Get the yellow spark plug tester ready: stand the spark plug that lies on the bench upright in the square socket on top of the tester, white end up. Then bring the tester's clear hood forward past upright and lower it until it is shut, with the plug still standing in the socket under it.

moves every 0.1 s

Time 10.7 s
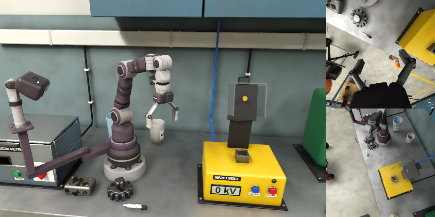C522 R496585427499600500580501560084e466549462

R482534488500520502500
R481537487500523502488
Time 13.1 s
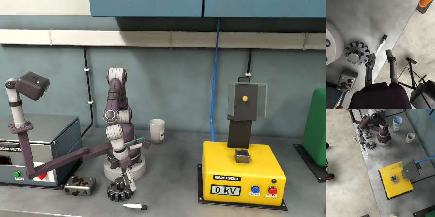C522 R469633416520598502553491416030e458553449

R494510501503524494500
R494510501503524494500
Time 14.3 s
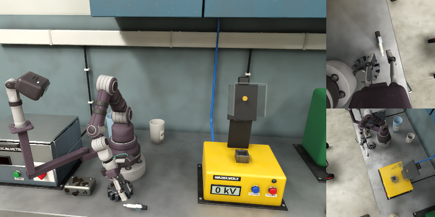C522 R465643417537593493485499401030e451558442

hold
hold
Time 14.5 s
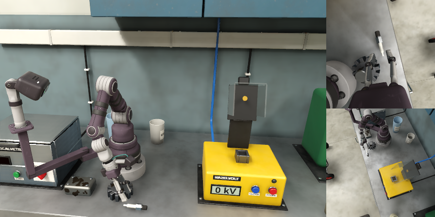C522 R465643417537593493485499401030e451558442

R500501500
R502505500
R504511499
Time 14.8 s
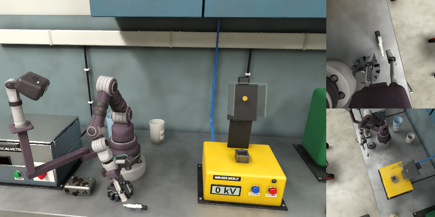C522 R465644417537593493485499401030e451558442

R507517498
R509521498
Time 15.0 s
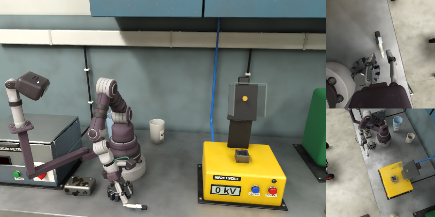C522 R466646417537593493485499401030e452560440

R509521498
R508519499
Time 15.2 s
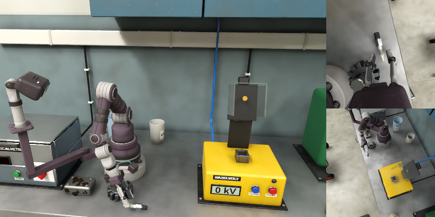C522 R467650417537593493485499401030e452562437

R506514499
R504510499
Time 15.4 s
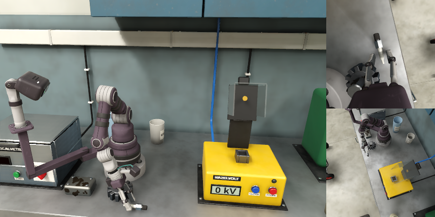C522 R469652417537593493485499401030e452564435

hold
hold
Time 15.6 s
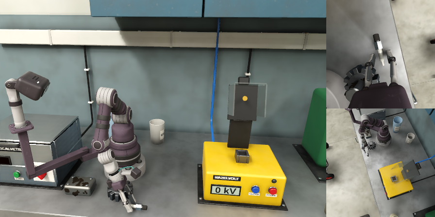C522 R469654416537593493485499401030e452565434

hold
R500500500500500500470
hold
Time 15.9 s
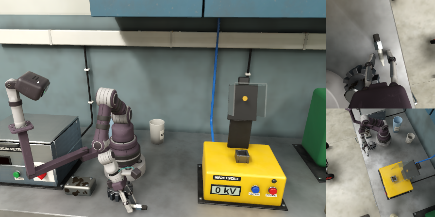C522 R469654416537593493485499401030e452565434

hold
hold
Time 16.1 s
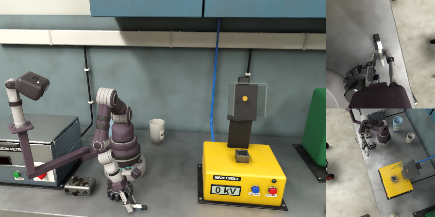C522 R469654416537593493485499401021e452565434

hold
hold
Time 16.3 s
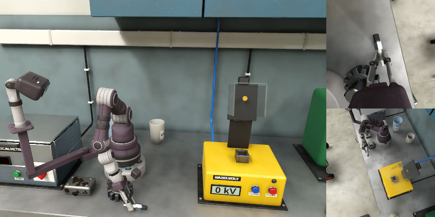C522 R469654416537593493485499401011e452565434

hold
hold
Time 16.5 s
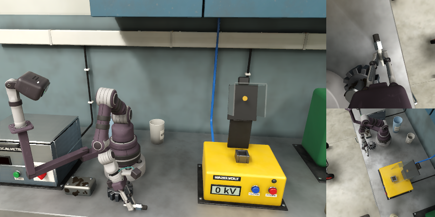C522 R469654416537593493485499401011e452565434

hold
hold
R501497499
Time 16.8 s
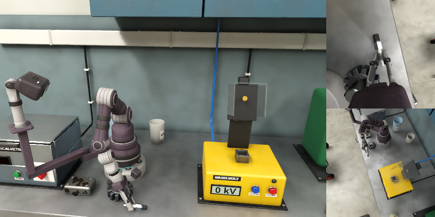C522 R469654416537593493485499401010e452565434

R504494498499499500500
R513486494496495500500
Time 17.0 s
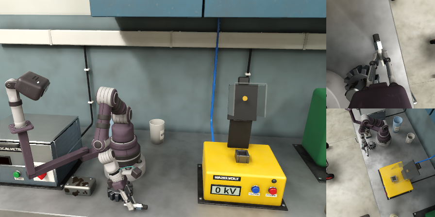C522 R470653416537593493485498401010e453565435

R522479490492490499500
R528475488488486499500
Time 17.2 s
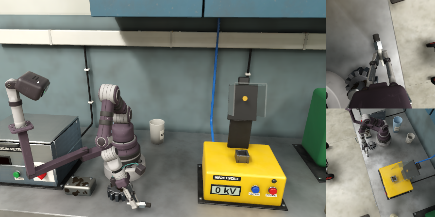C522 R473649414538592491491494401010e454563436

R530476488485483498500
R530478489484481499500
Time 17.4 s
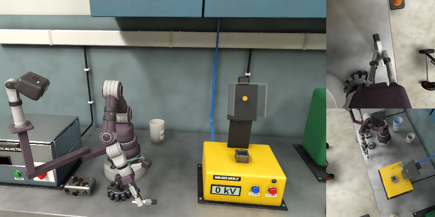C522 R478645412539591487500485401010e456561439

R530480490484480499500
R530480491484480499500
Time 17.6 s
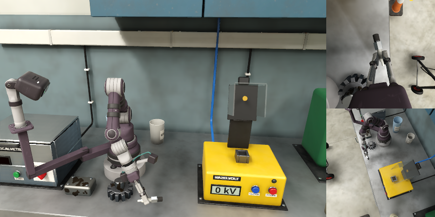C522 R483642411541589483512476403010e458559440

R531480492484480500500
R532480493483480500500
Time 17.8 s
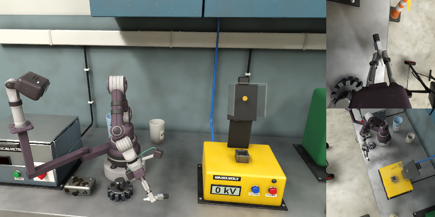C522 R488639409543588480522468408010e460558442

R532480494483480500500
R533480496483480500500
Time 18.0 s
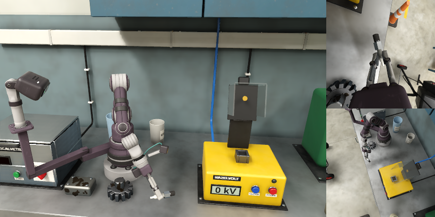C522 R493636408546586477532460414010e461557444

R533480497484480501500
R533480498484481502500
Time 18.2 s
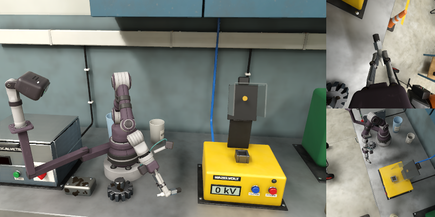C522 R499632408548584474542452423010e463556446

R533479499483481502500
R533480501483481502500
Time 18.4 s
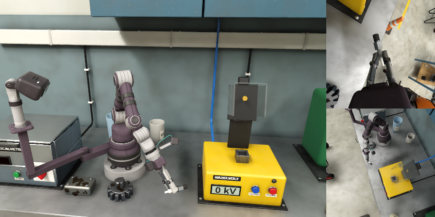C522 R504629408549582471550446432010e464555447

R533480502483480502500
R533481504483480502500
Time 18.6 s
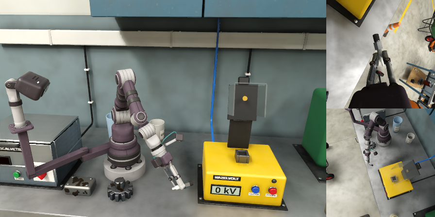C522 R509626408551580469558441444010e466554449

R533481505483481502500
R532482506483481502500
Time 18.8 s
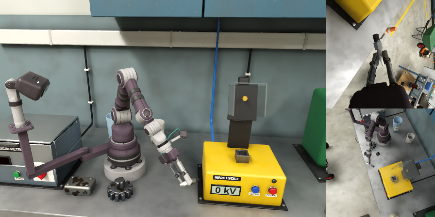C522 R515623409554578467564437456010e467554451

R532482508483481502500
R531483509483481502500
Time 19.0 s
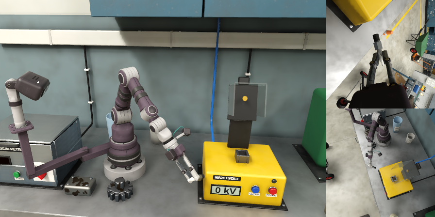C522 R520620410556575466569434469010e468553452

R530483511483481502500
R530484512483481502500
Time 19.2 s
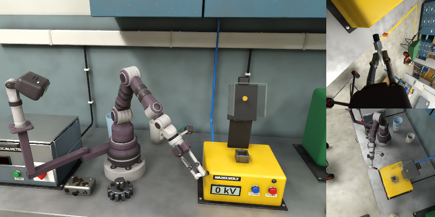C522 R525617412559573465572433483010e469553453

R529484513482481502500
R528485513482482502500
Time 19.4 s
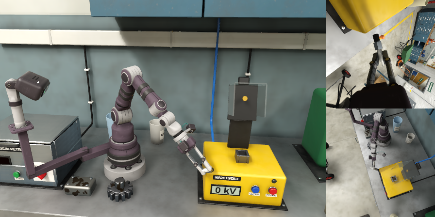C522 R529615414562570464574433498010e470553454

R527485514482482502500
R527486515482482503500
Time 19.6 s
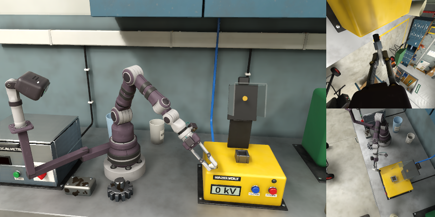C522 R534613416564567464575435512010e471553455

R526487516482482503500
R525488517482482502500
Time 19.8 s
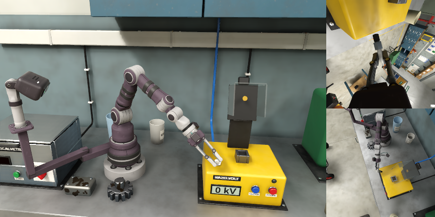C522 R538610419567565464574438526010e472553456

R523489518482482502500
R522489518482482502500
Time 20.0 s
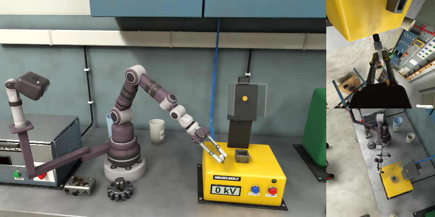C522 R542609422570562464571442539010e473553457

R522490519481482502500
R521491519481483501500
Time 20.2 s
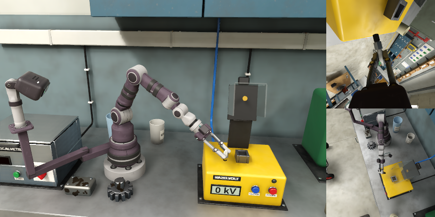C522 R545607425573559465568448552010e474553458

R520491519481483501500
R519492519481483501500
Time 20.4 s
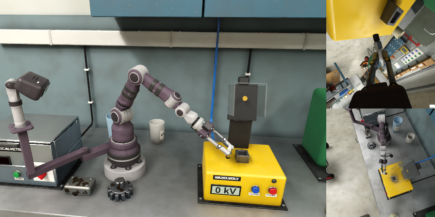C522 R549606428576556466562454563010e475553458

R518493519481483501500
R517494519480483500500
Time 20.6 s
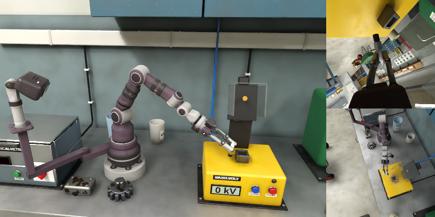C522 R552605431578553467556462574010e476554459

R516495519480484500500
R515496518480484499500
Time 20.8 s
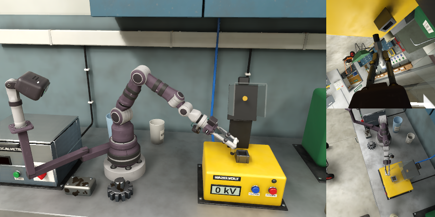C522 R554604434581549469549471582010e477554459

R514496518480484499500
R515497519480484499500
